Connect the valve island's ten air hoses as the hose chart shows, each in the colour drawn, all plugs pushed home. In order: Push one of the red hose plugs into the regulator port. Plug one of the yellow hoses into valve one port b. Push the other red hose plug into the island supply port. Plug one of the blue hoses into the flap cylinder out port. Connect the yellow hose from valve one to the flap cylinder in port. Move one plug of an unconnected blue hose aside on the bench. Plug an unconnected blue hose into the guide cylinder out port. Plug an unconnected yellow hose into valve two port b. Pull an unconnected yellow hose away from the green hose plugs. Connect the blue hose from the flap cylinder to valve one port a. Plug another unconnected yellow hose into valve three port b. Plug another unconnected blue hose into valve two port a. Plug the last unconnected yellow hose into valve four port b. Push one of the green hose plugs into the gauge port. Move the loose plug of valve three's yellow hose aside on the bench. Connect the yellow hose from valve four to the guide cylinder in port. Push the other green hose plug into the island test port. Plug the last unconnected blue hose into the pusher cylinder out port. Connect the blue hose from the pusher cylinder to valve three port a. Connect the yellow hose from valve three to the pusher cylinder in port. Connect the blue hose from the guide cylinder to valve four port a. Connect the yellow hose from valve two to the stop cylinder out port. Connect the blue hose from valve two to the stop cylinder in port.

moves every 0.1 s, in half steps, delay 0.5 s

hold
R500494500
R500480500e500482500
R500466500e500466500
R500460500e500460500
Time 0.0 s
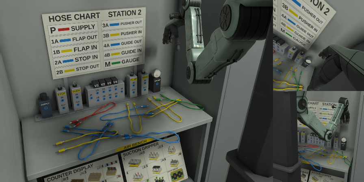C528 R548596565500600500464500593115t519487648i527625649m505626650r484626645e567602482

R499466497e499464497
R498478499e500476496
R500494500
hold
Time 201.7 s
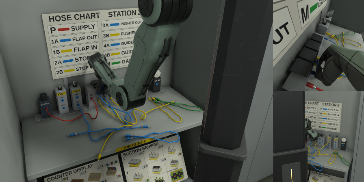C528 R452664550458589516587534536000t521547628i525565631m508554576r487552568e493614451

R492498502
R497498505
R503500506
R503500506
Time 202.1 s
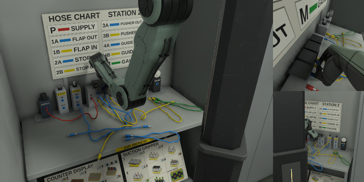C528 R452665550458589516587534536000t521547628i525565631m508554576r487552568e493614452

hold
hold
hold
hold
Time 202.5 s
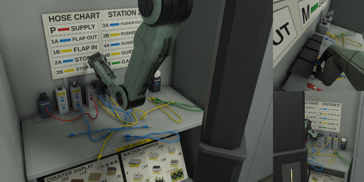C528 R452665551458589516587534536000t521547628i525565631m508554576r487552568e493613452

hold
hold
hold
R506500506
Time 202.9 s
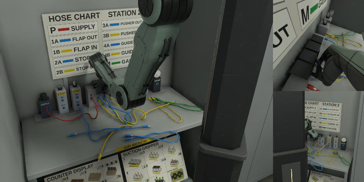C528 R452665551458589516587534536000t521547628i525565631m508554576r487552568e493613452

R511500509
R512498511
R509496512
R508496514
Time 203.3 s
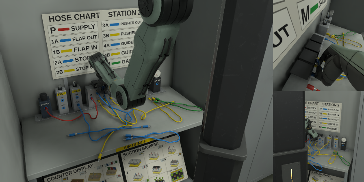C528 R452665551458589516587534536000t521547628i525565631m508554576r487552568e493613452

R506498513
R506502510
R502506508
R494508503
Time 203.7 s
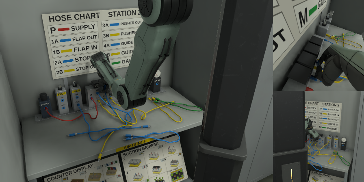C528 R455664552458589516587534536000t521547627i525565631m508554576r487552568e494613452

R487508499
R483504497
R481498496
R488496498
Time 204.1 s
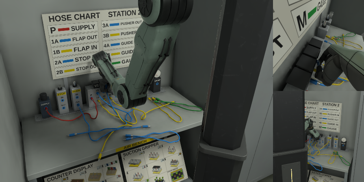C528 R457664553458589516587534536000t521547627i525565631m508554576r487552568e494613453

hold
hold
hold
hold
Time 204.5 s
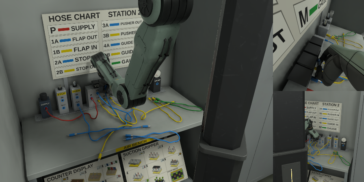C528 R454665552458589516587534536000t521547627i525565631m508554576r487552568e493613453

hold
hold
R489502496
R482502492
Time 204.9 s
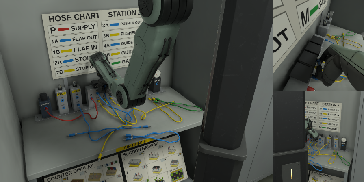C528 R453664552458589516587534536000t521547627i525565631m508554576r487552568e493613453

R481500494
R487498499
R490496501
R491496504
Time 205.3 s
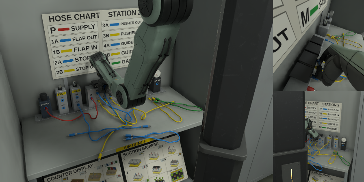C528 R453664551458589516587534536000t521547627i525565631m508554576r487552568e493613452

R491500504
R494504503
R498508503
R503508506
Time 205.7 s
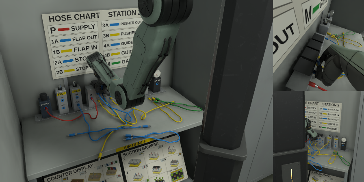C528 R450664550458589516587534536000t521547627i525565632m508554576r487552568e492613452

R506504506
R509498505
hold
hold
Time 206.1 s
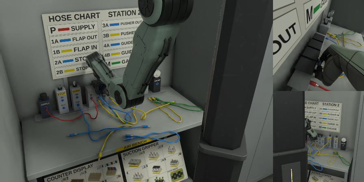C528 R449664550458589516587534536000t520547627i525565631m508554576r487552568e491613452

hold
hold
R500500504
hold
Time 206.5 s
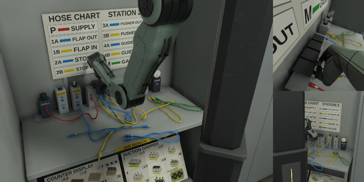C528 R451664551458589516587534537000t520547627i525565631m508554576r487552568e492613452

hold
hold
hold
hold
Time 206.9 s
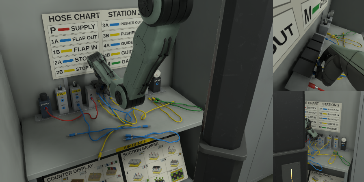C528 R451664551458589516587534537000t520547627i525565632m508554576r487552568e492613452

hold
hold
hold
hold
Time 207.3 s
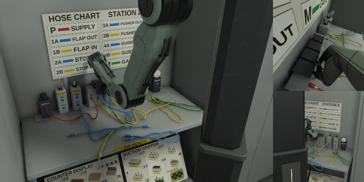C528 R451664551458589516587534537000t520547627i525565632m508554576r487552568e492613452

hold
hold
hold
hold
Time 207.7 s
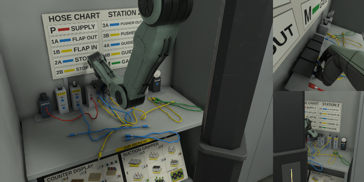C528 R451664551458589516587534537000t520547627i525565632m508554576r487552568e492613452

hold
hold
hold
hold
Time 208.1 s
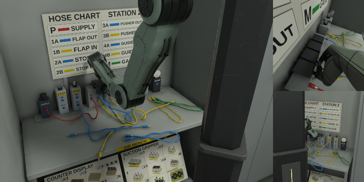C528 R451664551458589516587534536000t520547627i525565632m508554576r487552568e492613452

hold
hold
hold
hold
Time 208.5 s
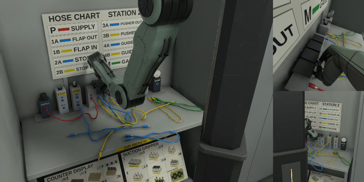C528 R451664551458589516587534537000t520547627i525565632m508554576r487552568e492613452

hold
hold
hold
hold
hold
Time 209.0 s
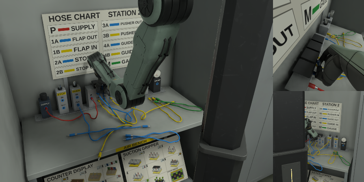C528 R451664551458589516587534537000t520547627i525566632m508554576r487552568e492613452

hold
hold
hold
hold
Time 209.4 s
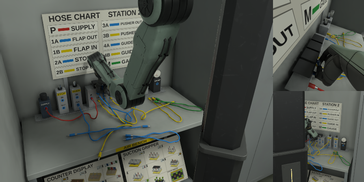C528 R451664551458589516587534537000t520547627i525566632m508554576r487552568e492613452

hold
hold
hold
hold
hold
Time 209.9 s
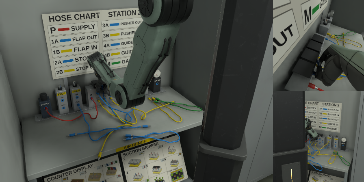C528 R451664551458589516587534536000t520547627i525566632m508554576r487552568e492613452

hold
hold
Rt506525485
hold
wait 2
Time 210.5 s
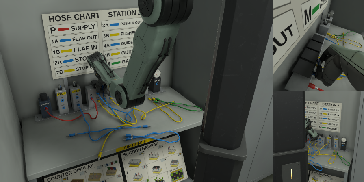C528 R451664551458589516587534536000t521547627i525566632m508554576r487552568e492613452

hold
hold
hold
hold
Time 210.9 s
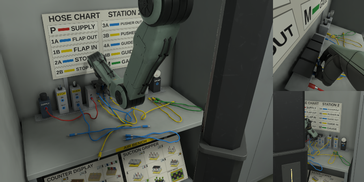C528 R451664551458589516587534536000t521547627i525566632m508554576r487552568e492613452

hold
hold
hold
hold
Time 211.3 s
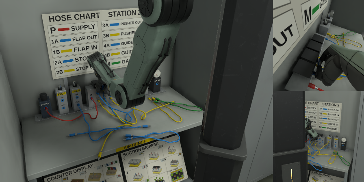C528 R451664551458589516587534536000t521547627i525566632m508554576r487552568e492613452

hold
hold
hold
hold
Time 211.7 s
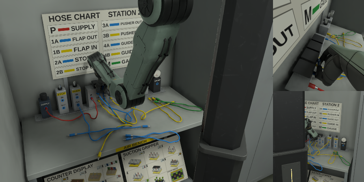C528 R451664551458589516587534536000t521548627i525566632m508554576r487552568e492613452

hold
hold
hold
hold
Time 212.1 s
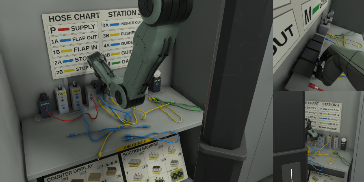C528 R451664551458589516587534537000t521548627i525566632m508554576r487552568e492613453

hold
hold
hold
hold
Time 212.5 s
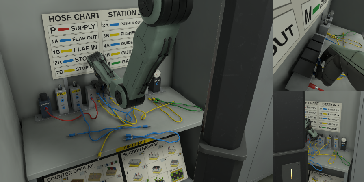C528 R451664551458589516587534537000t521548627i525566632m508554576r487552568e492613453

hold
hold
hold
hold
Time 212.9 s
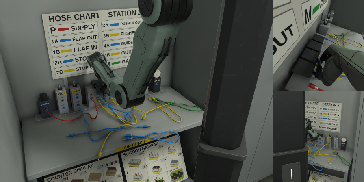C528 R451664551458589516587534536000t521548626i525566632m508554576r487552568e492613453

hold
hold
hold
hold
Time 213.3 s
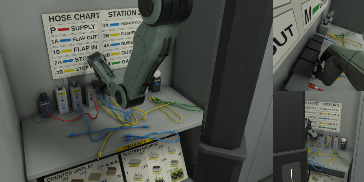C528 R451664551458589516587534536000t520548626i525566632m508554576r487552568e492613453

hold
hold
hold
hold
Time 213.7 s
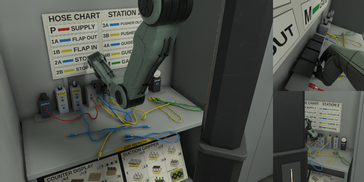C528 R451664551458589516587534536000t520548626i525566632m508554576r487552568e492613453

hold
R502500497
R505500491500500500500
R507500483501496498500
R512496475501492494500t506523487i506474480
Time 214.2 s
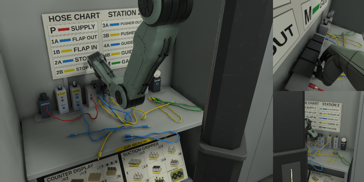C528 R451664551458589516587534536000t520548626i525566633m508554576r487552568e492613453

R513492466504484489500t505519490i505477483m500500499r500501498
R511486460509476484500t504515492i504481486m500501497
R511486456510472483500t504513494i504483488m500500498
R511486460509472484500t504516492i504480486m500499500
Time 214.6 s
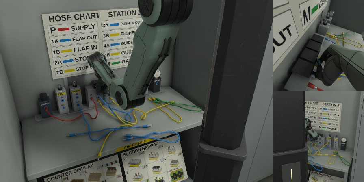C528 R452664550458589516587534537000t520548626i525566633m508554576r487552568e493614450

R508490470507478488500t505519490i505478483m500499502r500500501
R504494481507486492500t506521488i506476481
R502498492502492497500t506523486i506474479r500499501
Rt505520489i505476482
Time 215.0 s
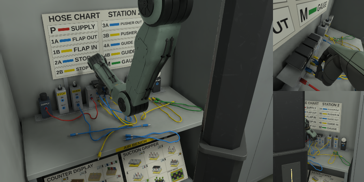C528 R455662542465592515583524550000t520548626i525566633m508555574r487553566e497618441

R500500500500500500500t504516492i504480486m500501498r499501499
Rt504512495i504484489
Rt504511496i503485490m500500499r500500499
Rm500500501r500499500
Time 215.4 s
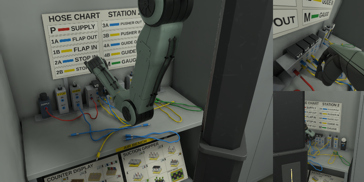C528 R456660536470594515576514563000t520548626i525566633m508554575r487553567e500621435

hold
Rt504512494i504483488m500500502r500500501
Rt504511495i504485489
hold
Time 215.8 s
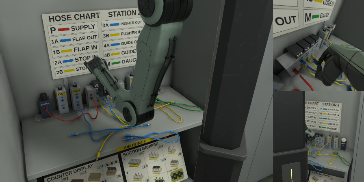C528 R456660536470594515576514563000t520548627i524566633m508555573r486553566e500621435

hold
Rt504512495i504483489
Rt504511496i504485490
hold
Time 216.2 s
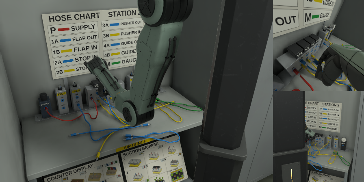C528 R456660536470594515576514563000t520548627i524567633m508555575r486552567e500621435

hold
hold
hold
hold
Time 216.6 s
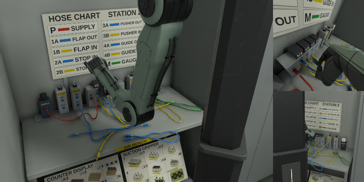C528 R456660536470594515576514563000t520548627i524567633m508555576r486552567e500621435

hold
hold
hold
hold
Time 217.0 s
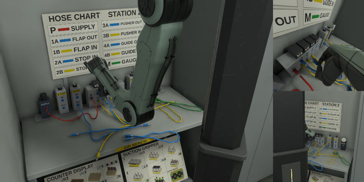C528 R456660536470594515576514563000t520548627i524567633m508555576r486552567e500621435

hold
hold
hold
Rt504512495i504484489
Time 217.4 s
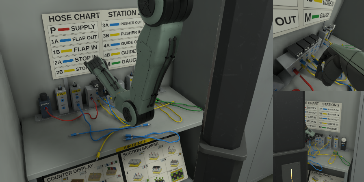C528 R456660536470594515576514563000t520548627i524567633m508555576r486552567e500621435

Rt504511496
hold
hold
hold
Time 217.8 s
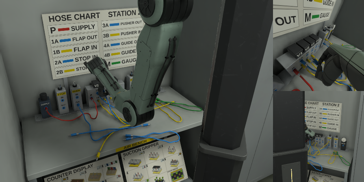C528 R456660536470594515576514563000t520548627i524567633m508555576r486552567e500621435

hold
hold
hold
hold
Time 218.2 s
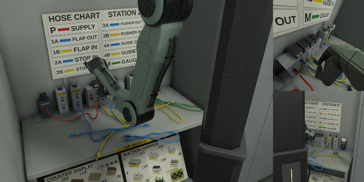C528 R456660536470594515576514563000t520548627i524567633m508555576r486552567e500621435

hold
hold
hold
hold
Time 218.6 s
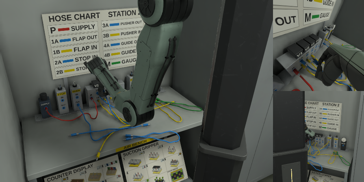C528 R456660536470594515576514563000t520548627i524567633m508555576r486552567e500621435

hold
hold
hold
hold
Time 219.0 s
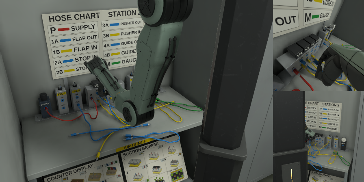C528 R456660536470594515576514563000t520548627i524567633m508555576r486552567e500621435

hold
hold
hold
hold
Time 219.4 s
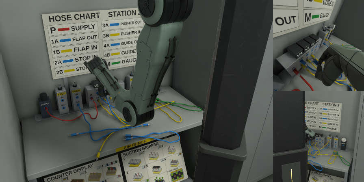C528 R456660536470594515576514563000t520548627i524567633m508555576r486552567e500621435

hold
hold
hold
hold
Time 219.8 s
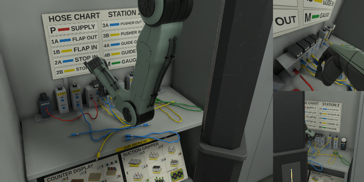C528 R456660536470594515576514563000t520548627i524567633m508555576r486552567e500621435

hold
hold
hold
Rt504512495
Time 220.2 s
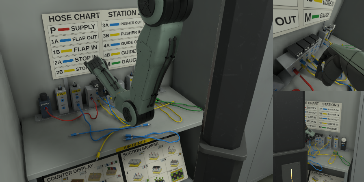C528 R456660536470594515576514563000t520548627i524567633m508555576r486552567e500621435

Rt504511495
hold
hold
hold
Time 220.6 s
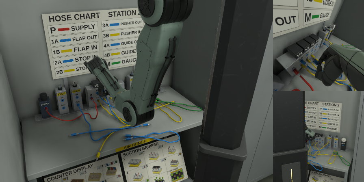C528 R456660536470594515576514563000t520548627i524567633m508555576r486552567e500621435

hold
hold
hold
hold
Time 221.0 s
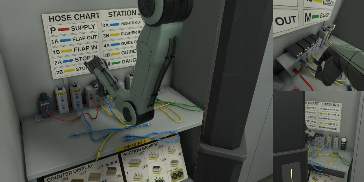C528 R456660536470594515576514563000t520548626i524567633m508555576r486552567e500621435

hold
R489494487501494498500
R475486474500484496500
R459482456498470492500
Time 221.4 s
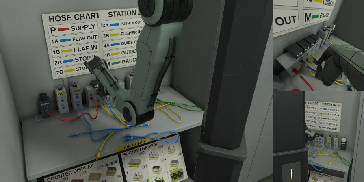C528 R456660536470594515576514563000t520548626i524567633m508555576r486552567e500621435

R443482438500458488500t504512495i504483489
R432488429502446485500
R428496424502440485500t504515493i504481486
R430506425503440486500t505517491i505479484
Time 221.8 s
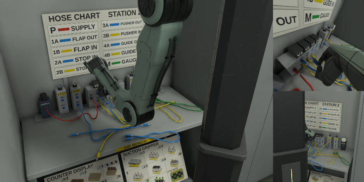C528 R455659534470594514574513566000t520548626i524567633m508555576r486552567e500621433

R436516431504446489500t505520489i506476482
R450536446502460492500t506522487i506474479
R463556460501472494500t505522488i506474480
R475570472501482498500t505519489i505477482
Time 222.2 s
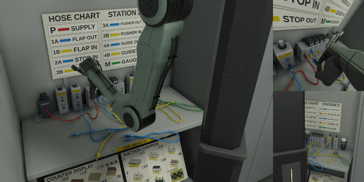C528 R442656520477597505548506588000t520548627i524567633m508555576r486552567e501623426

R482578478502490501500t504515493i504480486m500500499
R488576484500494500500t505517491i505478484
R488564489500496500500t505519490i505476482
R492550493502498501500t505522487i505474479
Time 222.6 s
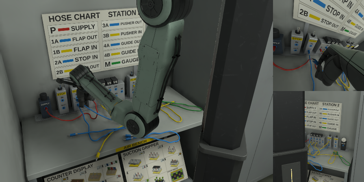C528 R430662506485599501514501599000t520548626i524567633m508555576r486552567e503624421

R498536496i506474480
R501524498m500500501
R500514500
Rt504514492i504482485m500499504r500498503
